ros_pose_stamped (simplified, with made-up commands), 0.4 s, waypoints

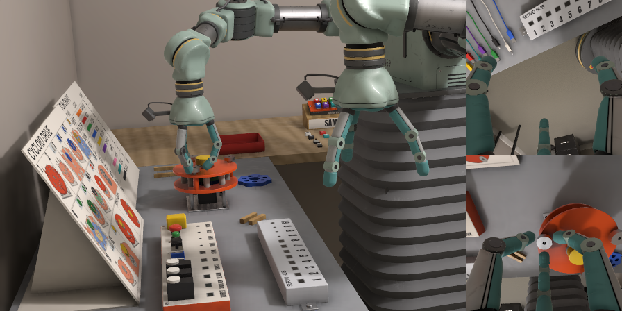R 563 -9 108, 0 0 -100, -64 -77 0, 32, tips 0 -24 147, 21 12 147, -21 12 147. L 378 509 209, 0 0 -100, 0 -100 0, 142, tips 0 82 147, 71 -41 147, -71 -41 147. Base. Camera 780 1525 494, -19 -95 -23, -98 21 -6
right_pose: {position: {x: 0.5632, y: -0.0095, z: 0.1085}, orientation: {x: 0.941, y: -0.338, z: 0.000, w: 0.002}}
right_gripper: {position: 0.0321}
right_thumb: {thumb_x: 0.0000, thumb_y: -0.0240, thumb_z: 0.1467}
right_index: {index_x: 0.0207, index_y: 0.0116, index_z: 0.1467}
right_middle: {middle_x: -0.0212, middle_y: 0.0122, middle_z: 0.1469}
left_pose: {position: {x: 0.3782, y: 0.5088, z: 0.2086}, orientation: {x: 1.000, y: 0.000, z: -0.001, w: 0.001}}
left_gripper: {position: 0.1421}
left_thumb: {thumb_x: 0.0000, thumb_y: 0.0820, thumb_z: 0.1466}
left_index: {index_x: 0.0711, index_y: -0.0410, index_z: 0.1465}
left_middle: {middle_x: -0.0711, middle_y: -0.0410, middle_z: 0.1465}
base: {forward: 0.0000, left: 0.0000, turn_left: 0.000}

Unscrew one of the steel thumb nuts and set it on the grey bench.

right_pose: {position: {x: 0.5631, y: -0.0102, z: 0.1089}, orientation: {x: 0.614, y: -0.789, z: -0.001, w: 0.003}}
right_gripper: {position: 0.0322}
right_thumb: {thumb_x: 0.0000, thumb_y: -0.0243, thumb_z: 0.1468}
right_index: {index_x: 0.0211, index_y: 0.0117, index_z: 0.1468}
right_middle: {middle_x: -0.0212, middle_y: 0.0121, middle_z: 0.1470}
left_pose: {position: {x: 0.3781, y: 0.5091, z: 0.2088}, orientation: {x: 1.000, y: 0.001, z: 0.000, w: 0.000}}
base: {forward: -0.0001, left: 0.0001, turn_left: 0.000}
